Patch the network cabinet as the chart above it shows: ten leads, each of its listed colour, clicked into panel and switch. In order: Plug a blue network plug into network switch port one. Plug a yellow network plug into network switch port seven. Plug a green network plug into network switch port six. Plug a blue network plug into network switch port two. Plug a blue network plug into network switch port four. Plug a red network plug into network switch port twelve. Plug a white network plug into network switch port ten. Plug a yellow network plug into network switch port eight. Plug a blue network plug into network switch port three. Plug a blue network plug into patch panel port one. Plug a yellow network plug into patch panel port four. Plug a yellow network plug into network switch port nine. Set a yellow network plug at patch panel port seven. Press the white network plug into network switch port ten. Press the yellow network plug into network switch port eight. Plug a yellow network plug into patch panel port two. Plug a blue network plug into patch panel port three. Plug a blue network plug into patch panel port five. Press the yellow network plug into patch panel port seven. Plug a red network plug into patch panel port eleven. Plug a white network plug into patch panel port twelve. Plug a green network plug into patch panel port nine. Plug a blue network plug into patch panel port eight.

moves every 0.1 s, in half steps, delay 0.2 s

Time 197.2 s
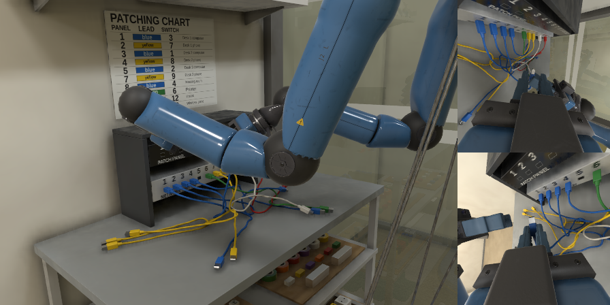C514 R487560479420561503544554572014e611544466 L477549471539554575558422526024e524540398

R435484512519504459500 L498502430502508548500
R431482514520508451500 L502508433499508557500
R431482514520510445500 L506510431491504559500
R439488515516510452500 L506510429485502558500
R450502516512510462500 L504510435482502554500
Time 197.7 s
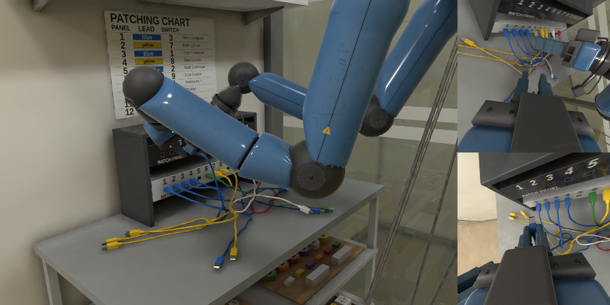C514 R470556483450585519563520575014e575529467 L476549451514568572588458523024e537544390

R458514517509508473500 L504510435480500551500
R473522513504504485500 L505512425472498550500
R489528509 L506516413463498545500
R497520506 L505522405457502529500
L501526411457504513500
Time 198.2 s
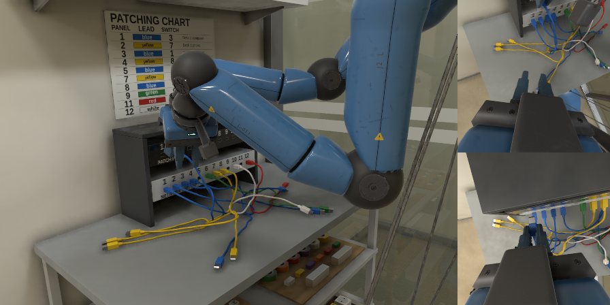C514 R460560487472592528569500572014e557512467 L476552430477581553596510526024e557546384

L497524438468502498500
L496520468480502488500
L497512488491500491500
hold
hold
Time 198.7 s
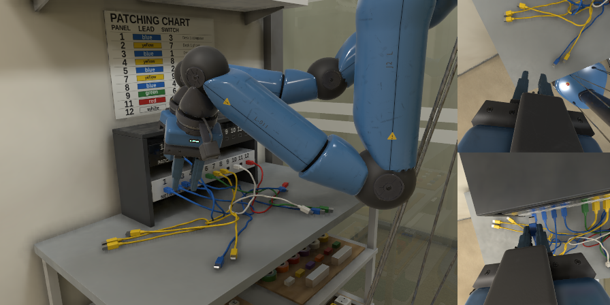C514 R459561487471592528569500572014e557512467 L476557415477592532597517520024e557546385

hold
hold
hold
R495500505
R489500509
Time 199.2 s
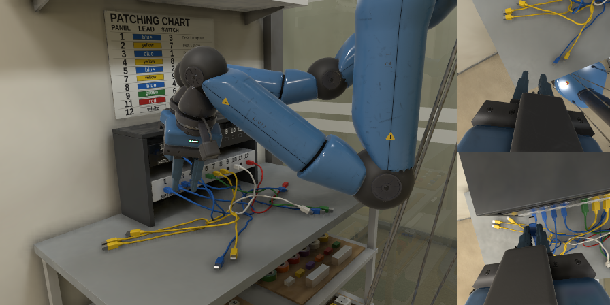C514 R460560487471592528569501572014e557512467 L476557415477592532596517520024e557546385

R487498512
R489498509500498500500
R489498509
R487498512500500500500
R486498514
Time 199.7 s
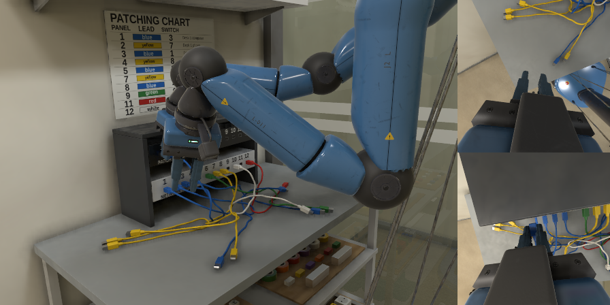C514 R457561489471592527569500573014e554508468 L476557415477592532596517520024e556546385

R486500514
hold
hold
R498500502
R505498495
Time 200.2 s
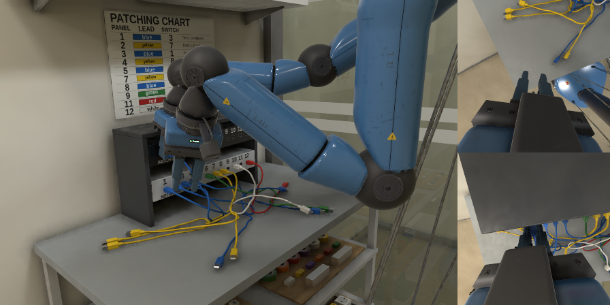C514 R455561491472592527569500572014e552505469 L477557415477592532596517520024e557546385

R505498493
hold
R505498495
hold
R505498495500500498514 L502498498500500500511
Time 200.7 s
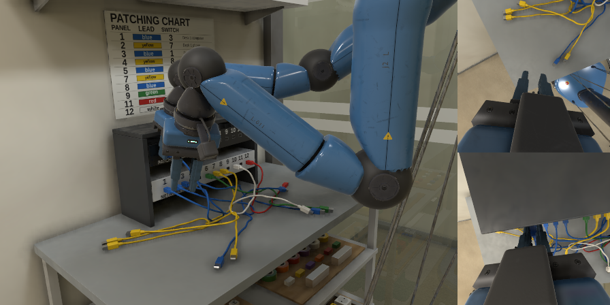C514 R455561491470591528569500572014e553507469 L476558416477592532597517520024e556546385

R505498495500500498510
hold
hold
R505494495 L500496502500500502500
R513478494 L492488517503494506500
R528464495 L480480535505484509500
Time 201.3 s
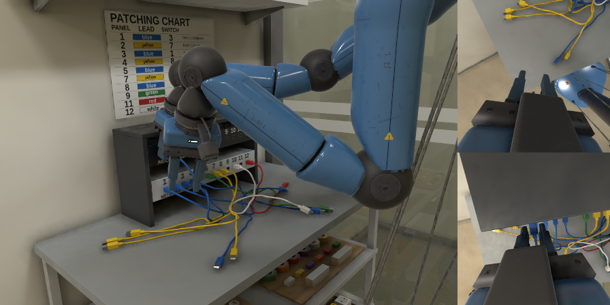C514 R456560490471592528569500572024e553507468 L476557415477592532596517520035e556546385

R558468509500496498500 L467478558507472505500
R590480526502492498500 L457482580506462497500
R605490536502490498500 L450490591505452491500
R607496540502488496500 L449496593505446487500
R610498541503486496500 L447508593504444483500
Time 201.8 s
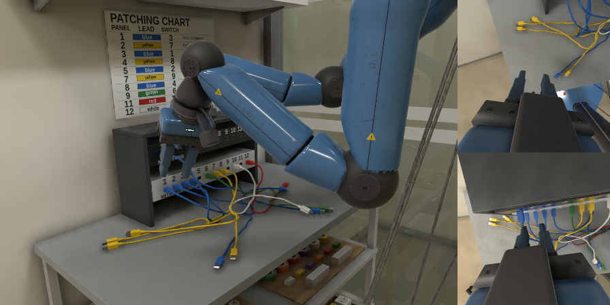C514 R472553492470592527566499575024e568524470 L468553430468590528588518544035e545545389

R612498541503486496500 L444522589506444483500
R612498541503486496500 L445534583504444485500
R612498543503486496500 L449546579504448485500
R610502543503486496500 L452560570505454487500
R608506543503484494500 L453572560503462492500
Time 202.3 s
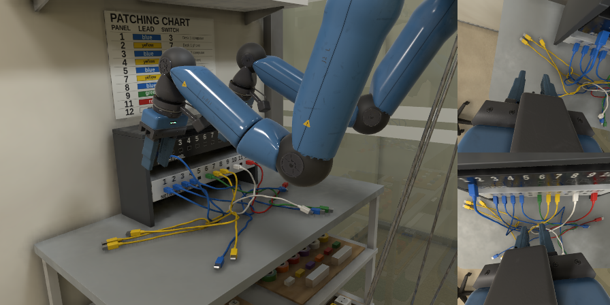C514 R505552504469592525553495584024e591538473 L451560458471595514550503586035e526539406

R610506543503484494500 L459586547503476494500
R610504543503484496500 L466596534
R608504541506484497500 L474596521500498500500
R606504542506484497500 L481588512
R608504541506484497500 L485570506
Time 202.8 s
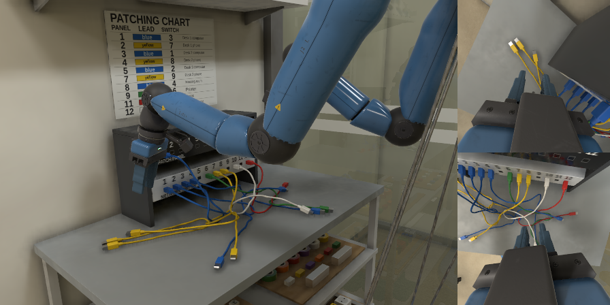C514 R532553515469592523541491591024e612544472 L441581470474596509533500595035e518533414

R610502541506484497500 L488548501
R608502543506486497500 L494526499
R606504546506486497500
R606506544506486497500
R604506542505488495500
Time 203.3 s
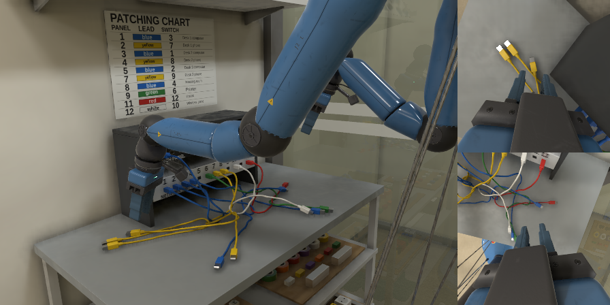C514 R562554526466591523526486595024e627546464 L439595471473596509533500595035e516532416

R598508541506490497500 L500500500
R589512540506492497500
R566512530502496496500
R538512518498498496500
R517508508498498496500
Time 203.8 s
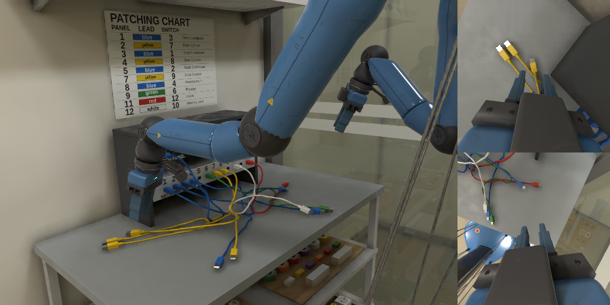C514 R589556537466591523516481597024e629546460 L438595471473596509533500595035e516532416

R506502503498500498500
hold
hold
L483512510502512502500
L466526522502524504500
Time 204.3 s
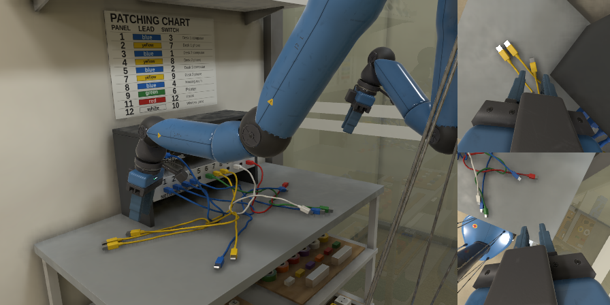C514 R592557539467592521515483597024e628546461 L438595471473596509533500595035e516532416

L457538529500526504500
L457548531498522500500
L469544528498514500500
L484536518498506500500
L499524508498498502500
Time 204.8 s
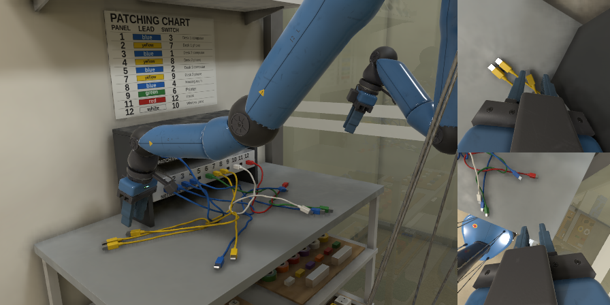C514 R592557538467592521515483597024e628546461 L430603476473594518551498586035e507525420

L506512501498492502500
L508510499498490502500
L506508499498488502500
L508506497496488502500
L508504497497488504500
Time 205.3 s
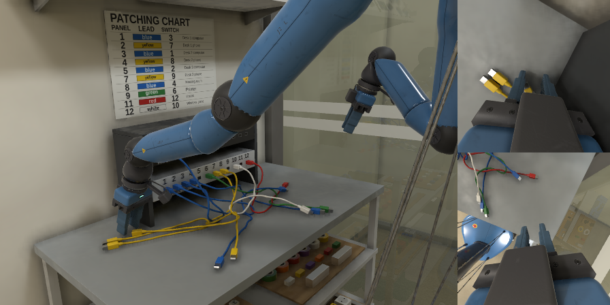C514 R592557538467592521515483597024e628546461 L428607477472594518548498588035e504521423

L508504497497486504500
L508504497497486504500
L508504499497488504500
L508504499498488504500
L508504497498486504500
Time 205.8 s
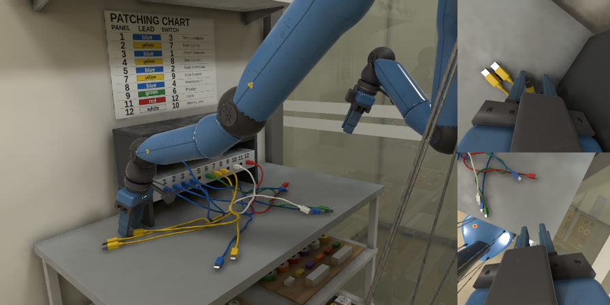C514 R592557538467592521515483597024e628546461 L429608475468594514536498593035e507524422

L508504497497486504500
L508502497497488504500
R500500502 L508502497497488504500
L508502497496488502500
L506502497496488502500
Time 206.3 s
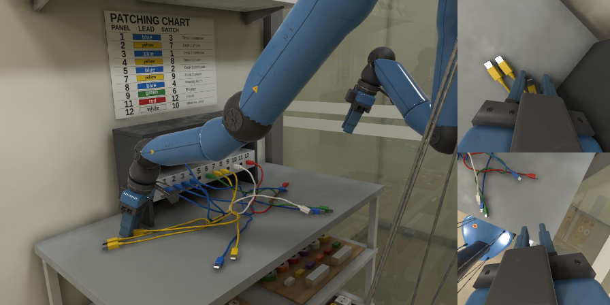C514 R592557538467592521515483597024e628546461 L430608474465593511525498597035e509526421

L505502495497488504500
L505502495498488504500
L505502495498488502500
L505502495498486502500
L505500495498486502500
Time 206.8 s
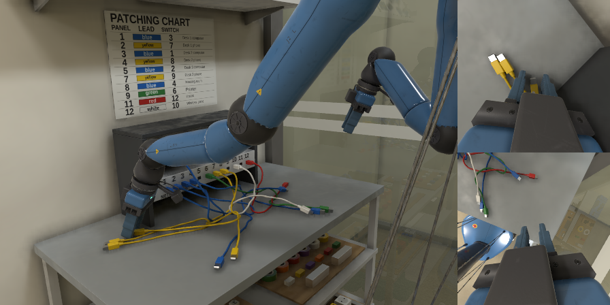C514 R592557539467592521515483597024e628546461 L431608473462592507515499599035e511527420

L505500493498488502500
L507502495
L513502494498500502500
L516500496498504502500
L516500498500508500500
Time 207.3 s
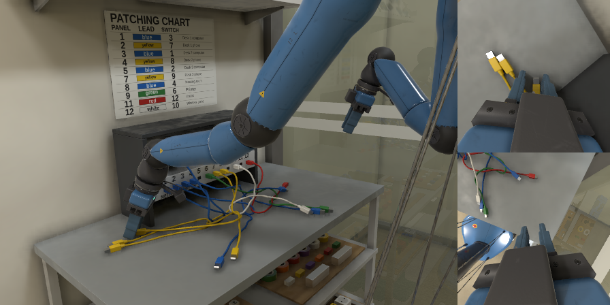C514 R592557539467592521515483597024e628546461 L433608471460592503507499600035e514529420

hold
L502500500500502500500
hold
hold
L504500500500496502500
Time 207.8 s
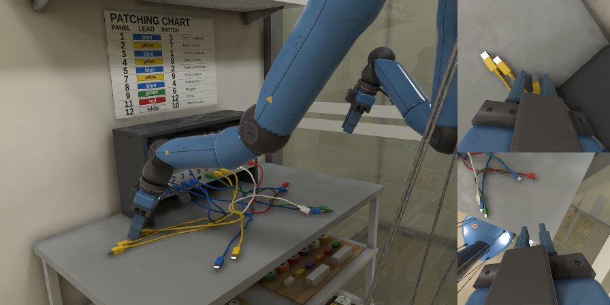C514 R592557539467592521515483597024e628546461 L435608471460592505511500599035e516531418

L508500501500492504500
L510502501500492504500
L510502501501492506500
L512502501501490506500
L514502500500490504500
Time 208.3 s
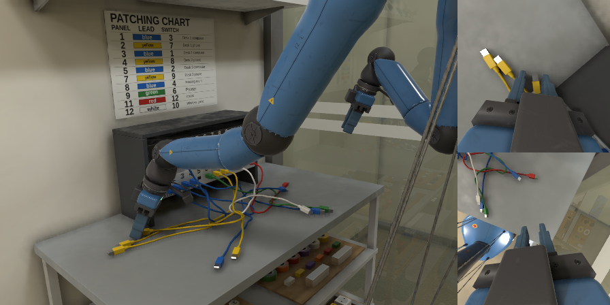C514 R592557539467592521515483597024e628546461 L436608471457590503506500600035e518532418

L516502502500492502500
L514502502498492502500
L515502504498490504500
L514500502500492504500
L508500501500496502500
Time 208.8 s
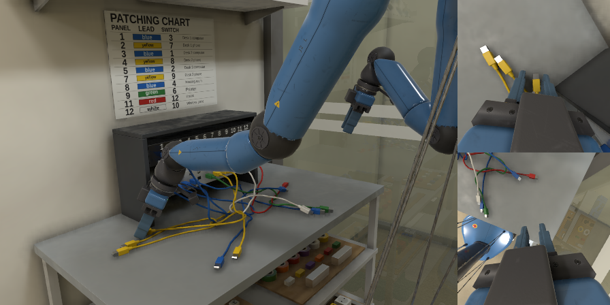C514 R592557539467592521515483597024e628546461 L439608471452588499497500600035e522534418

L502502500500498500500
hold
hold
hold
L504502500500504496500
